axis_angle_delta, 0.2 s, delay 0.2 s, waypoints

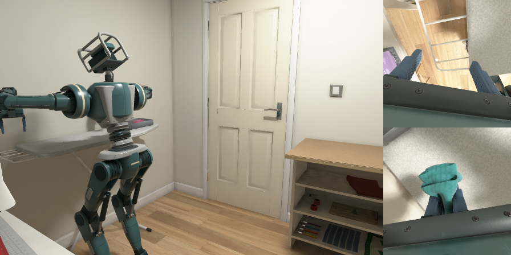R 438 -302 1007, 1 0 -100, -97 22 -1, 17. L 400 370 1007, -1 0 -100, -41 -91 0, 90. Base. Camera -1246 1024 1286, 55 -81 -18, -83 -56 0

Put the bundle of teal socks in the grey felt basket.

right position: 1.5 -11.1 0.0; rotation: -0.06 0.03 1.00 7.4; gripper: 1.4
left position: 0.0 0.0 -0.1; rotation: 0.99 0.14 -0.07 0.1
base: 0.0 0.0 0.0
